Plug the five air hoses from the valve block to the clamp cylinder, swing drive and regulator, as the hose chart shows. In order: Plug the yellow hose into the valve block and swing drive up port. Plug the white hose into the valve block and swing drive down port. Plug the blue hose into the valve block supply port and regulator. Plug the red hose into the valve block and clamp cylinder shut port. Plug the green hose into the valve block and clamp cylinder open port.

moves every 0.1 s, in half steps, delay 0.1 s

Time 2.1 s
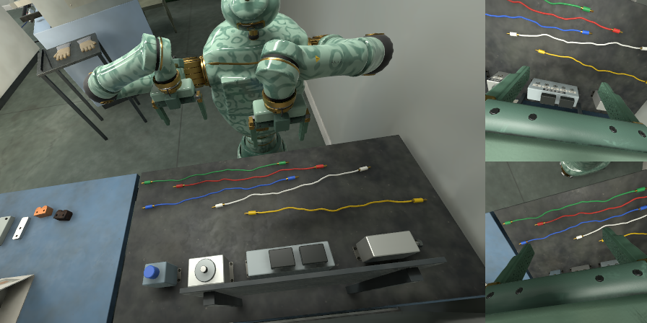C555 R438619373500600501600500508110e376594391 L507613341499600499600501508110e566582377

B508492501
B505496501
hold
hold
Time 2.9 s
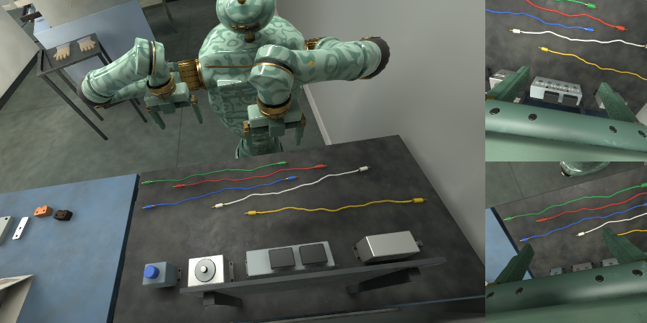C555 R437619370500600501600500508110e374594388 L505613339499600499600501508110e565582375

hold
R511502506503496497500 L504504498501502502500
R525508513505492491495 L507510497502506504495
R546514522511486485500e509514481 L512516493502512506500
R564516534518482477495e517524469 L518522490503516507492
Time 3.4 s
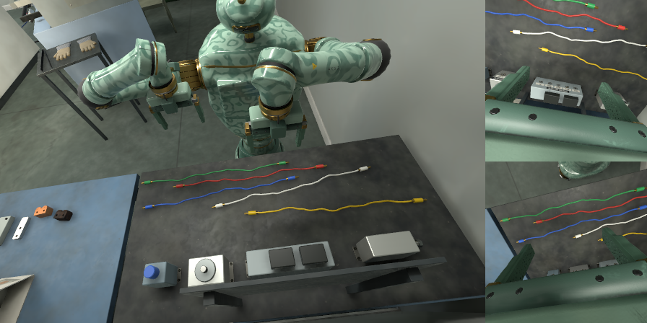C555 R440620372503600503599497511105e375595387 L506614338498600500600502506108e566584374

R580514551526480469500e523538458 L523530488502520510500
R590510564534480462495 L527536486502522510495
R591500577541484459500 L527536486502522510500
R587488583546488461495 L525536487500522511495
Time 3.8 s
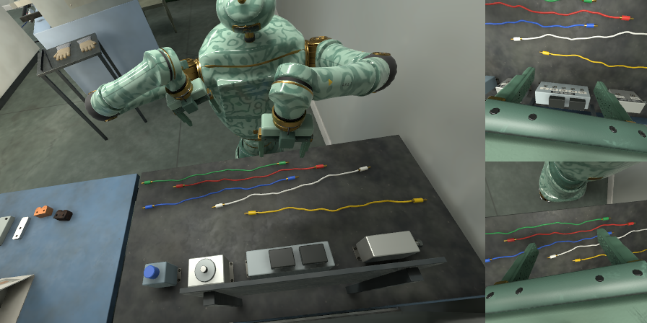C555 R456623381522595522594473522095e380602379 L511621336491600502599509492095e572592372

R580470586553492462500e530556463 L528534488499522509500
R573456584561496463495e529556470 L529534488499522507495
R564440579567500467500e530558474 L528534488497520508500
R556428572571502472495e531560476 L528534488497520508495
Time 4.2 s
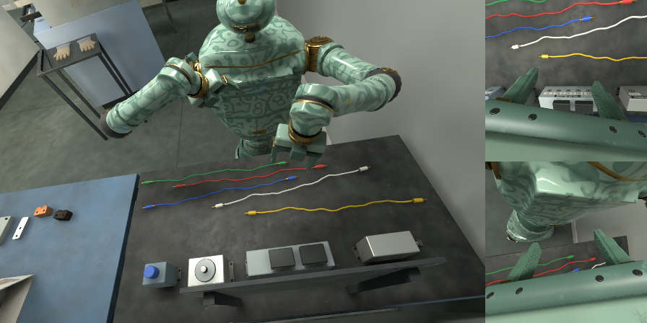C555 R473617399543571556581443511085e387614370 L517628332485599504596515475085e578602370

R549418560576506479500e529558481 L532534489496520506500
R542412543578508484495e527556486 L532532489495518504495
R536408524578508489500e528550490 L534530488494518502500
R533408506578508495495e525548492 L534532488494518502495
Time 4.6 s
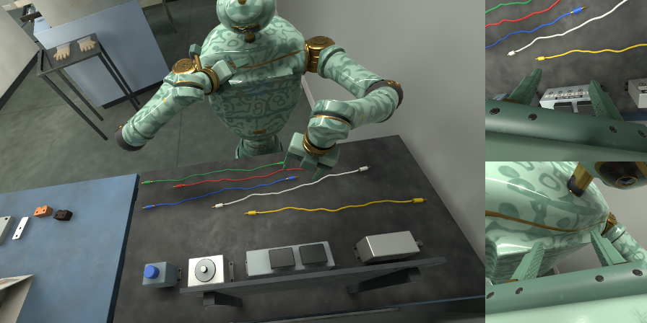C555 R484601411554527580571434474075e394625366 L524636329481598504590519461075e584612371

R533414486579510501500 L537532489494518502500
R533420471578510506495 L538532488494516501495
R536428457578508510500 L541530489493516499500
R538442445578508515495 L541530489492516497495
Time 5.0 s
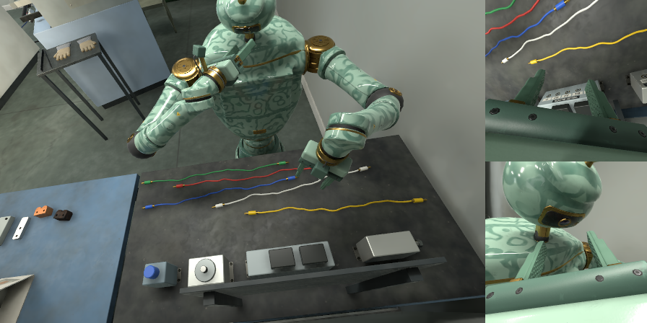C555 R492582409560481578568461438065e399633364 L532643326480598502584518449065e588620373

R541458433578508519500 L544530490491516495500
R546472424575508523495 L545528489493516494495
R553490419570510527500 L548528490493516494500
R560510416567512530495 L551528492492516492495
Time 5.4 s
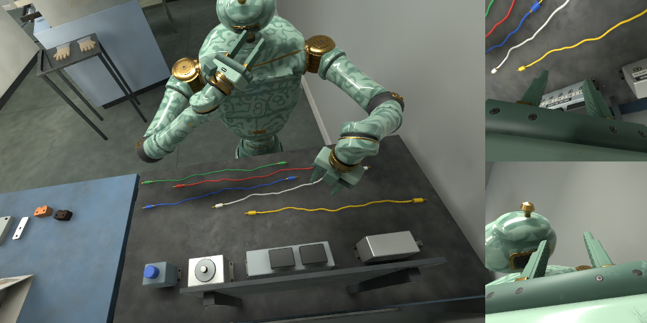C555 R502572393570450551565516426055e403639364 L542650323483599498576512436055e594628376

R564528410564514534500 L553528493493516490500
R565542407561516535495 L551526493495516489495
R563554402558520534500 L554526494495516489500e522506517
R560564396560524533495 L559524495495516487495e525502518
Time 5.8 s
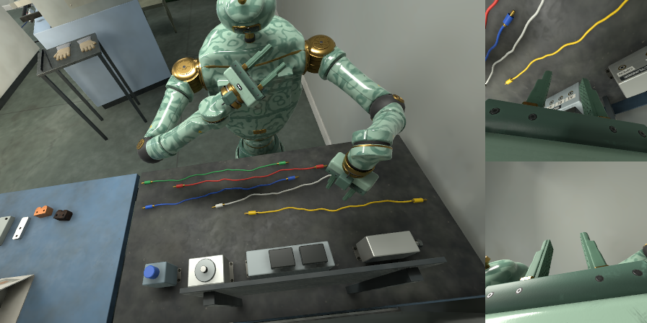C555 R516579373586453519548563439045e404637363 L554656321490599495568504427045e598631379

R553570395559528531500 L559522497496516486500
R546578394558530530495e521504493 L560522498498516486495
R540586394560530529500 L560522498497516484500
R534596401563530530495 L561522500499518483495e520502517
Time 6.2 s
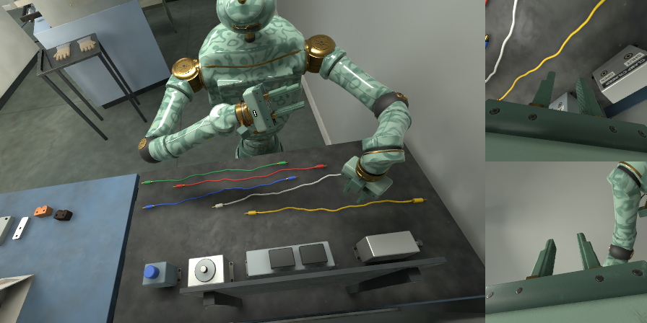C555 R526595351595472484521592467035e408638362 L567661320499600494559495419035e602634383

R526606413563530532500 L564518501499518483500
R517614423563528532496 L564514503502516484496
R511624433563530536500 L563514506503516481500
R501630441560530540500 L564514508503516481500
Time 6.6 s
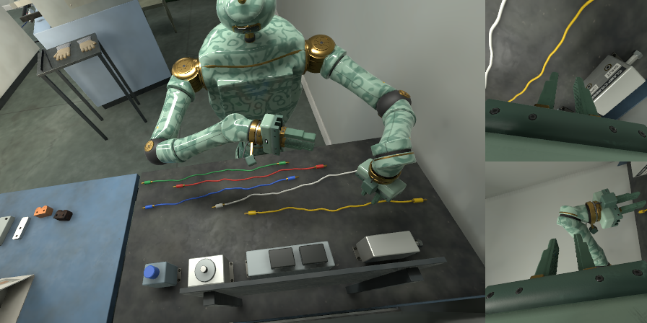C555 R531615334592502462500600505026e412637360 L579665320509599493548490413026e605634385

R490630452557532543500 L564514508503516481500e520498517
R480628463555534544500 L564510508505518481500
R469624472551534548500 L565508509507518482500
R458616479548534551500 L566508511509516481500
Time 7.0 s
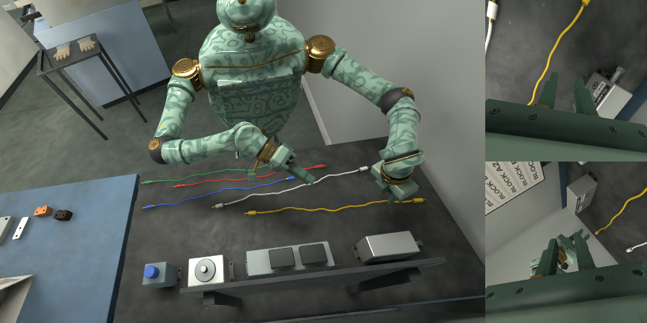C555 R529643323574547452479584550026e419632357 L593668322523597494535486407026e609634389

R447602488544536553500 L565506514509516481500
R439590495540538555500 L565506516509518481500
R434574502537536556500 L565504516511518480500
R431558507533534558500 L563502517513518479500e513496516
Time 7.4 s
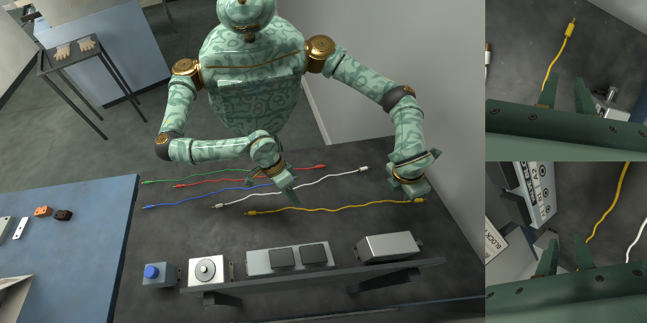C555 R518666319536584459470552580026e428625355 L607670324535593497521489403026e612635393

R431538512529534557500 L559502516514518481500e513496516
R433522515526532556500 L553504517513516484500
R440506517523530553500 L540514513510512487500
R446494516519528550500 L528520510507508491500
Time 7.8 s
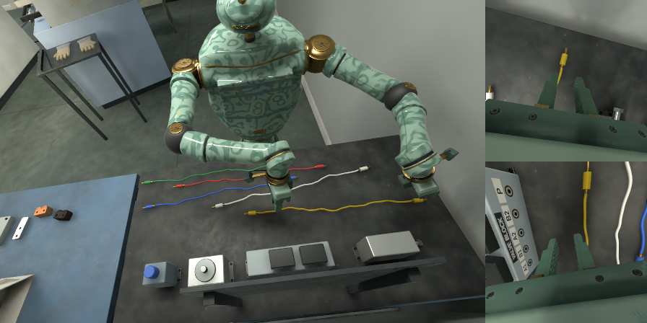C555 R501676322484596479480517596026e444614355 L622672328549587501505498400026e615636397

R456490514516524543500 L516528506504504494500
R465494515513522536500 L506534504501502497500
R477512512509516527500 L500538500
R486530508506510519500 L498538501
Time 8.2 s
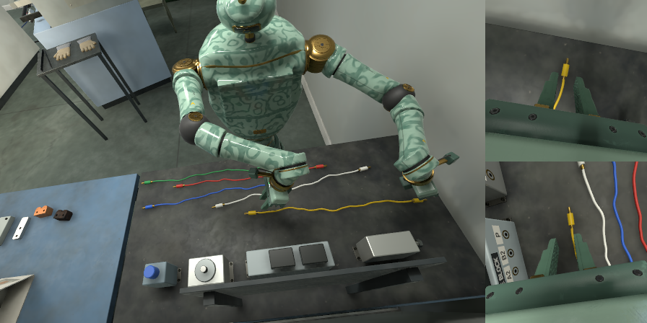C555 R493674324456590494493503600026e453611357 L625677329552585502502500400026e615639398

R492546506503506512500 L498534501
R497550503 L499528503
R499544503500500500500 L499520503
R500528500 L498512501
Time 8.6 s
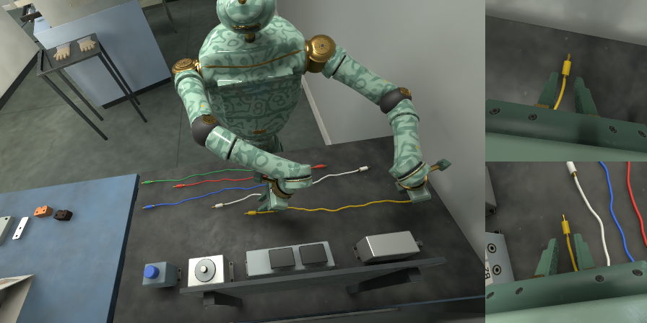C555 R491684325447585499498500600026e459618359 L625686329552585501502500400026e614643398

R500512500
hold
L501498502
hold
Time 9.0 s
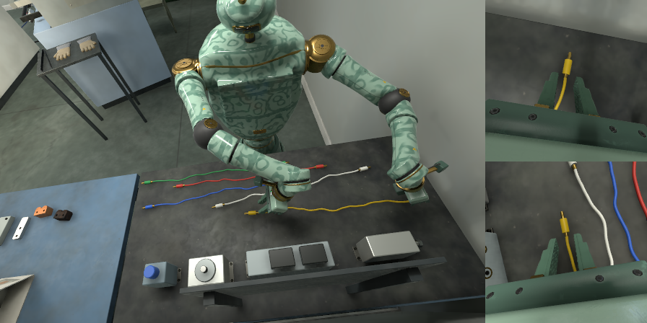C555 R491687325448585499498500600026e459620359 L625687329552585501502500400026e614643398

hold
hold
hold
R498498501
L498498501
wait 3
R492506501 L505506502
R483516501 L513514501
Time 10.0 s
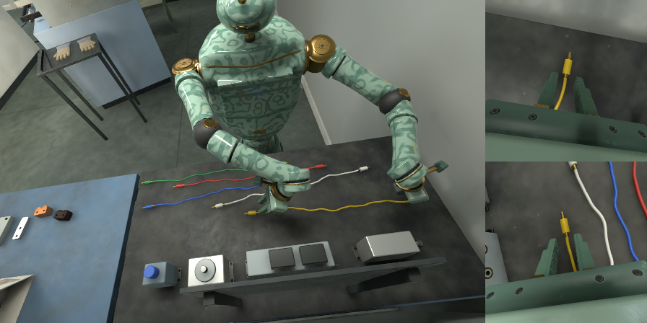C555 R491687325448585499498500600026e459619359 L625687329552585501502500400026e614643398

R473528498 L522524500
R467538499 L528532499
R468540501 L526534500
R476532499 L518530501500502500500
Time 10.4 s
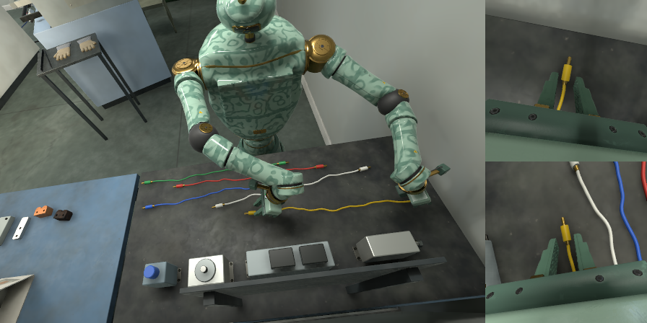C555 R485694325448585499498500600026e453624357 L630693328552585502503500400026e614645399

R489522500 L509520501
R498512501 L503512501
hold
hold
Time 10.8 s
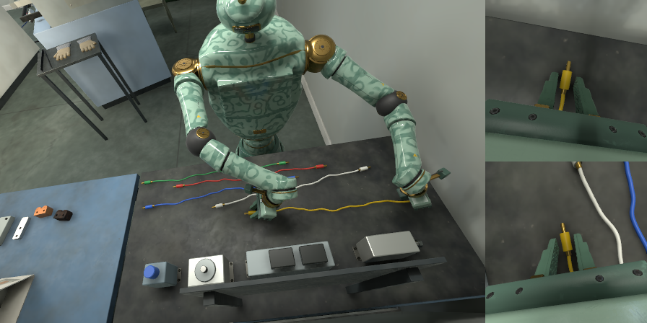C555 R482698325448585499498500600026e452626357 L632697328552585501502501400026e613646399

hold
R500500500500498500474 L498500501500500500474
hold
hold
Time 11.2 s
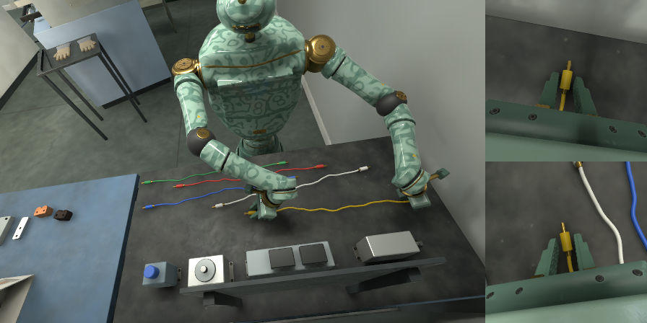C555 R483699325448585499497500600014e452626357 L631698328552585501502500400014e613646399

hold
R498494501 L498494501
R497486499500498500500 L495486498500502500500
R492472491500492500500 L480472493499508498500
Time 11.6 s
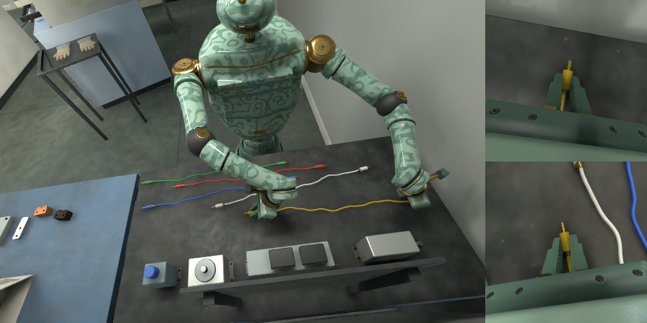C555 R482698325448585498497500600013e452626357 L631697328552585501501500400013e613646399

R482458479500482500500 L456458488498516501500
R474450470500472500500 L433450481498526501500
R469450463500466500500 L417450474500532500500
R467454462500464500500 L408458472501534502500
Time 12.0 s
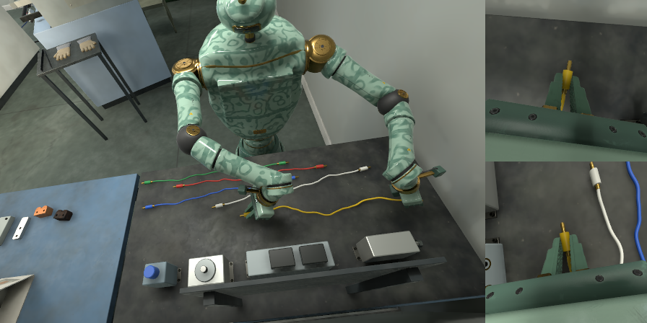C555 R478689320449585490481500598013e446621356 L620688325552585492486499401013e614645399

R463462464498462501500 L403466472501534502500
R463474468498460501500 L400478475501536502500
R461488475500462500500 L397488478498536501500
R460496478500462500500 L391496479499536503500
